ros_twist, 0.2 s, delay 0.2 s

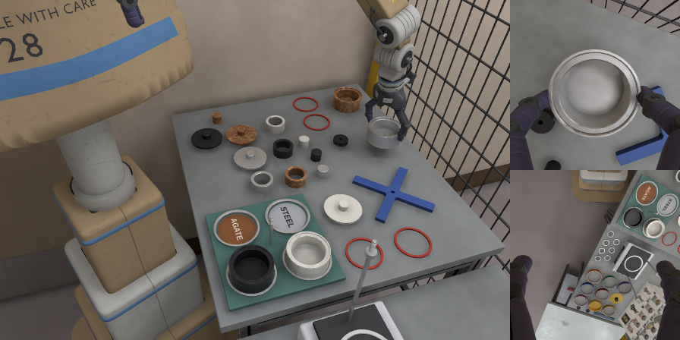R 282 -34 586, 0 0 -100, 0 100 0, 126, tips 0 -74 146, 0 74 147. L 215 697 86, 0 21 -98, 100 -3 0, 83, tips 0 49 146, 0 -50 147. Base. Camera 660 -111 740, -57 45 -69, 63 78 -1

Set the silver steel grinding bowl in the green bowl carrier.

right_twist: {linear: {x: 0.000, y: 0.000, z: 0.000}, angular: {x: 0.00, y: 0.00, z: 0.00}}
right_gripper: {position: 0.126}
right_thumb: {thumb_x: 0.000, thumb_y: 0.000, thumb_z: 0.000}
right_index: {index_x: 0.000, index_y: 0.000, index_z: 0.000}
left_twist: {linear: {x: 0.011, y: -0.176, z: 0.006}, angular: {x: 0.00, y: 0.01, z: 0.24}}
left_gripper: {position: 0.068}
left_thumb: {thumb_x: 0.000, thumb_y: 0.000, thumb_z: 0.000}
left_index: {index_x: 0.000, index_y: 0.000, index_z: 0.000}
cmd_vel: {linear: {x: 0.000, y: 0.000}, angular: {z: 0.00}}
